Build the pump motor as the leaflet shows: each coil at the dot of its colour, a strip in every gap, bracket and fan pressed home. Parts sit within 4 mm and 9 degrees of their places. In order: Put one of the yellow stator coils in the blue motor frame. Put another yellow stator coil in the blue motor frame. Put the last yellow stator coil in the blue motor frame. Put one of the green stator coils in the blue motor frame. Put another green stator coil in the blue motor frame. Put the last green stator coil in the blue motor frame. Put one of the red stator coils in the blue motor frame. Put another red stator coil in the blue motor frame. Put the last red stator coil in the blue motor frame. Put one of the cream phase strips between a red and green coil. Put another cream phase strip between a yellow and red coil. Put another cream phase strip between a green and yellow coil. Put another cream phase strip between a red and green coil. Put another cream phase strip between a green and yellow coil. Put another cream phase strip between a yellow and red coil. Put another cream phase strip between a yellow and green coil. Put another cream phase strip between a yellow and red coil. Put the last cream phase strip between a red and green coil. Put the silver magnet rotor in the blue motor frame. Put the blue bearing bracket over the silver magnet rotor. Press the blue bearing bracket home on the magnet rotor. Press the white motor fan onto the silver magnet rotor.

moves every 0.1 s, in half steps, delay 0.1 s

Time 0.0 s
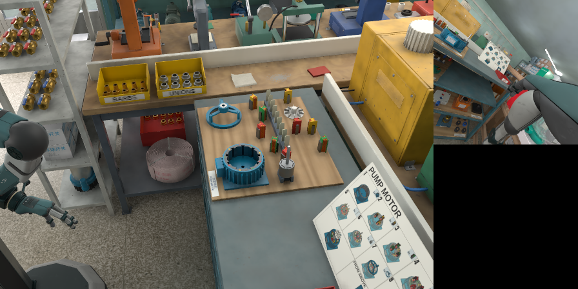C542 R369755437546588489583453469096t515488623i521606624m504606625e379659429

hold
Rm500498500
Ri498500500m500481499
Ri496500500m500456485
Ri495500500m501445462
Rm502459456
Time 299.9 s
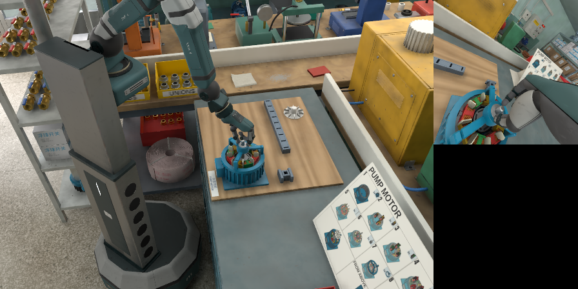C542 R516738509502600501590499457019t515523624i515571626m507543573e461604530

Rm500500501
Ri500501500
hold
hold
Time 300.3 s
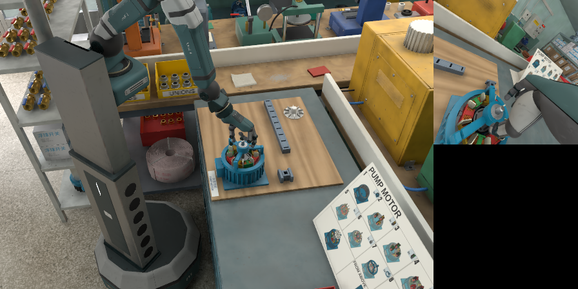C542 R516738509502600501590499457038t515510624i515583625m506543574e461604530

R500504500
R500512500
R500522500
R500526500
R500524500
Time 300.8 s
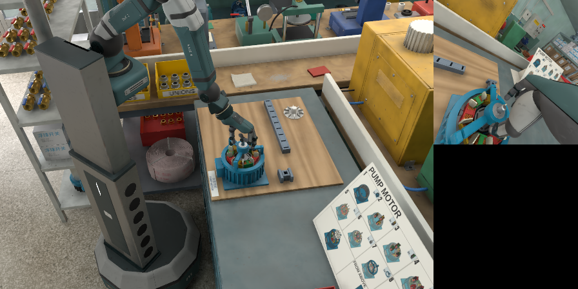C542 R516741509502600501590499457038t515510624i515583625m506543574e462605529

R500514500
hold
hold
Rt500505500i500495500
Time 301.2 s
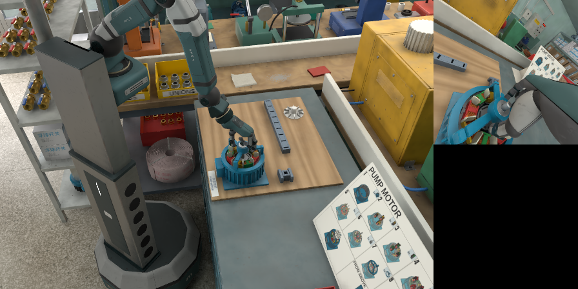C542 R516744509502600501590499457038t515510624i515583625m506543574e464608529

hold
Rt500505500i500495500
Rt500504500i500495500
Rt500503500i500495500
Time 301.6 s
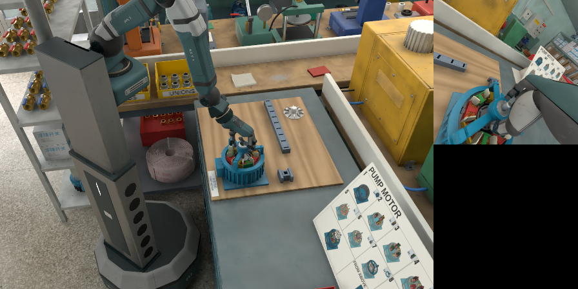C542 R516744509502600501590499457032t515515624i515579625m506543574e464608529

Rt500499500i500495500
Ri500495500
Ri500498500
Rt501513498i502489498m500500499
Rt503531493i504473492m500500497
Rt504545484i506459482
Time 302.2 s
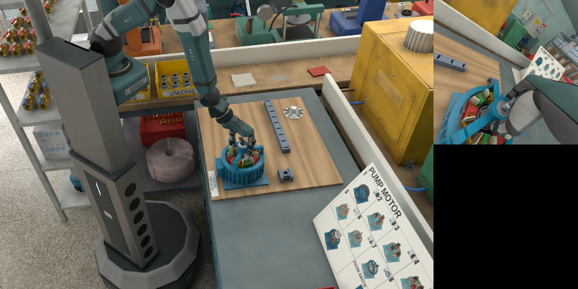C542 R516744509502600501590499457029t515515624i515573625m506543574e464608529

Rt504544483i506459480m500500497
Rt504545482i506457479m500500497
Rm500500497
Rm500500497
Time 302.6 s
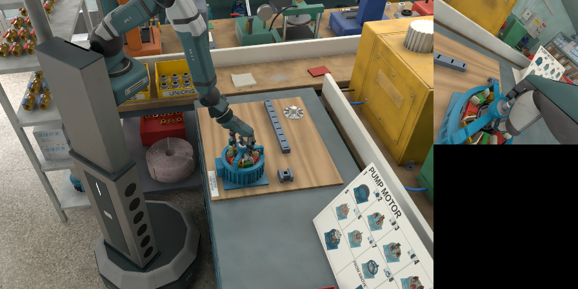C542 R516744509502600501590499457024t515519624i516572625m507543569e464608529

Rm500500497
hold
Rm500500497
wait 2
R500504500m500501498
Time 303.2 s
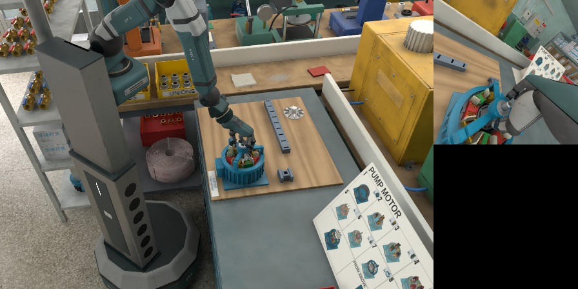C542 R516744509502600501590499457024t515519624i516572625m507544564e464608529

R500498500
R500488500
R502486500
hold
hold
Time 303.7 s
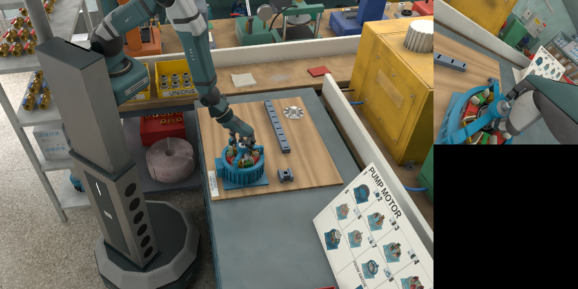C542 R516744509501600501590499457024t515519624i516572625m507545563e463608529

R500494500t504541485i506460482
R500496500t501520496i502481495
R500474500t500499500i500501500
R502450500t500498500i500503500
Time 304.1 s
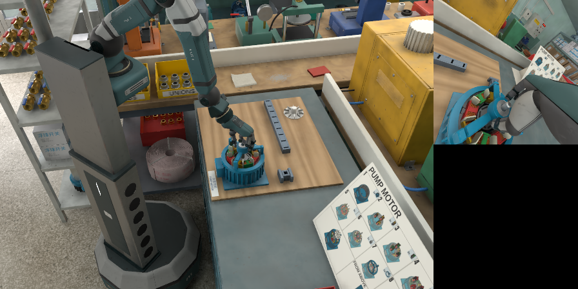C542 R516744509502600501590499457025t515518624i515572625m507545563e464608529

R505438508500498500500t500497499i500505500
R510450521500494502500t500497499i500505500m500499502
R532476548500486502500t500496500i500504500m500499506
R552502572500480502500t500499500m500499508
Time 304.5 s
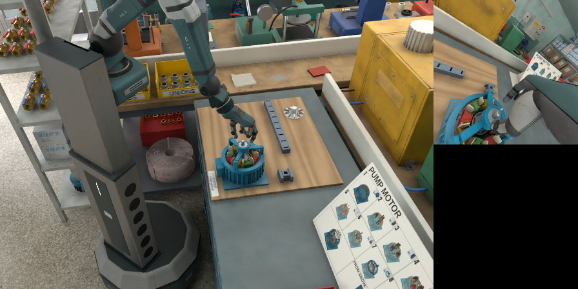C542 R518733511502600501591498459031t515515624i515576625m507544563e458600532

R563522591500476500500t500501500m500499507
R568534601500474500500t500502500m500500505
R570540605500474500500m500501503
R573542607500476500500m500501502
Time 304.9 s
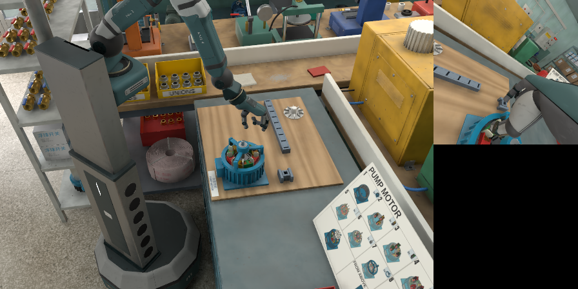C542 R530736528501600501597499474031t515514624i515578625m507543572e465604541

R573542607500476500500
R573542609500478498500
R571542607500478498500
R571542607500480500500
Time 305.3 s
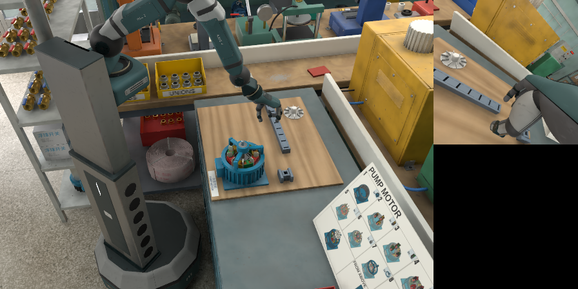C542 R544744547500600500600500490031t515515624i515578625m507544574e475616551

R571542607500480500500
R571542607500482498500
R570540605500482498500
R570540603500484498500
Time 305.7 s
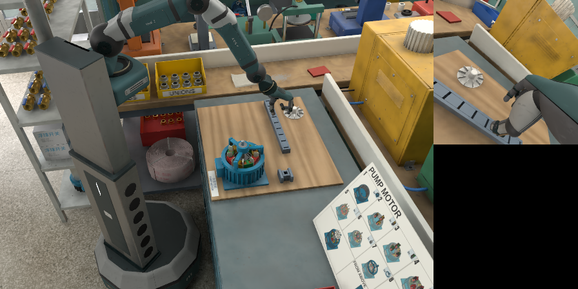C542 R561754572500600500600500507031t515515624i515578625m507544574e482630562

R566540599500486498500
R559538592500488498500
R546528571500490498500
R532518548500494498500
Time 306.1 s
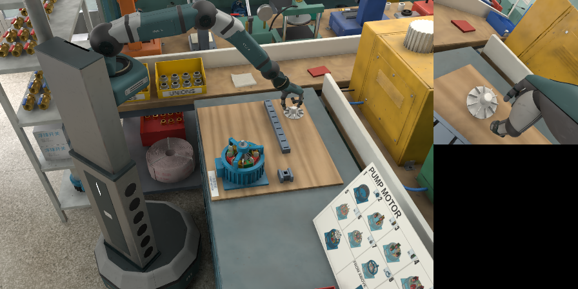C542 R576762592500600500598500518031t515515624i515578625m507544574e485649572

R516510525
hold
hold
hold
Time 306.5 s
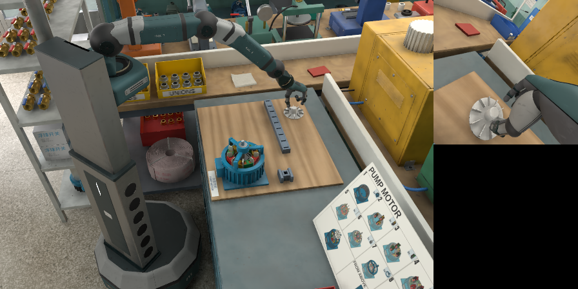C542 R580765599500600500598500521031t515515624i515578625m507544574e485658575

hold
R500500500500500500500
R500508500
R500522502
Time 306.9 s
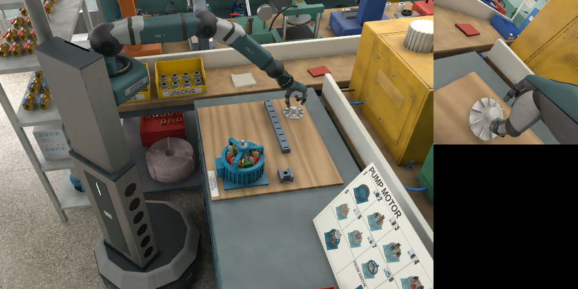C542 R580765599501600500598499521031t515515624i515578625m507544574e485657575

R500530504
R500530502
R500522500
hold
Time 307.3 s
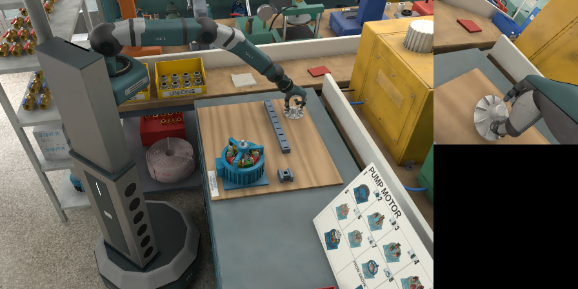C542 R580771599500600500598500521031t515515624i515578625m507544574e485663575

hold
Rt500505500i500495500
hold
Rt500505500
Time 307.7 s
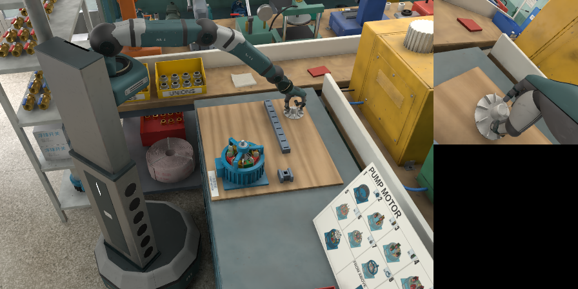C542 R580772599500600500598500521028t515517624i515576625m507544574e485664575

Rt500504500i500496500
Rt500503500i500496500
Rt500503500i500496500
Rt500503500i500496500
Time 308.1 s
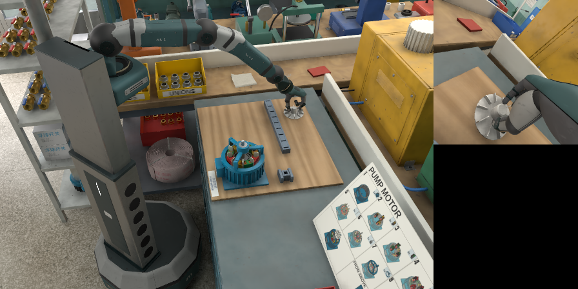C542 R580772599500600500598499521021t515521624i516570625m507544574e485664575

Rt500504500i500496500
Ri500496500
Rt500504500i500496500
Rt500504500i500496500
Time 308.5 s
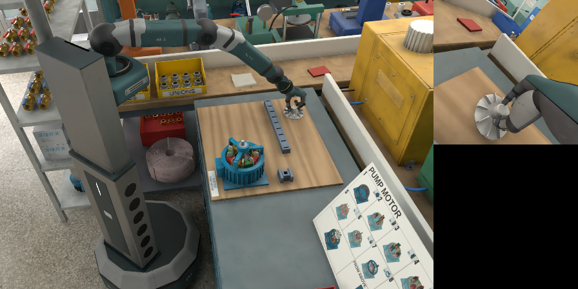C542 R580772599500600500598499521015t516525624i516566625m507544574e485664575

Ri500496500
Rt500504500i500496500
Rt500506498i501494498
Rt501521493i503480492m500500498
Rt503533486i506469484m500500497
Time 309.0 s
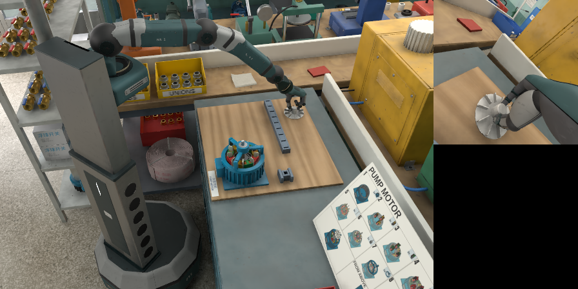C542 R580772599500600500598499521011t516528624i516563626m507544574e485664575

Rt504536484i506467482m500500497
Ri507467483m500500497
Rm500500497
Rm500500497
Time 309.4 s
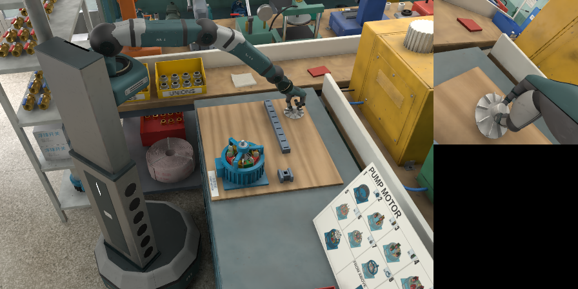C542 R580772599500600500598499521008t515530624i516561624m507544570e485664575

Rm500500497
hold
Rm500500497
hold
Rm500500497
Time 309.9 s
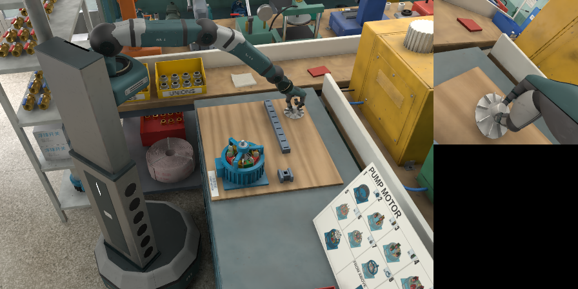C542 R580772599500600500598499521008t515530624i516561625m507544566e485664575

hold
hold
R500476498m500501499
R498450494
R484436475500504500500
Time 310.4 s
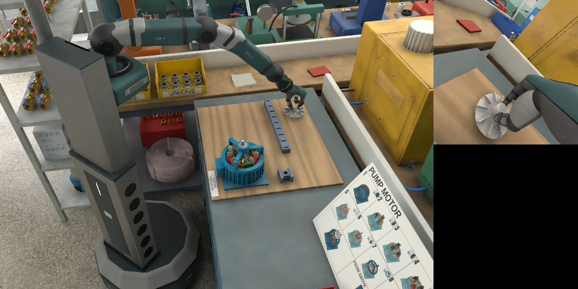C542 R580768599501600500598499521008t515530624i515561625m507545563e485662575

R466434453500506502500
R450438428500510502500
R437446409500512500500
R430452401500514500500
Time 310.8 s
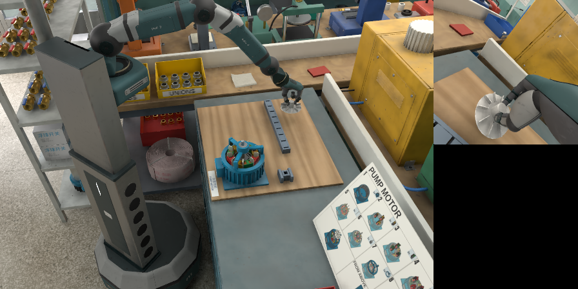C542 R572755587501600500599499515008t515530624i516561625m507545563e484642571

R430456399500516502500
R432458399500516502500
R430458397500518502500
R430458395500518502500
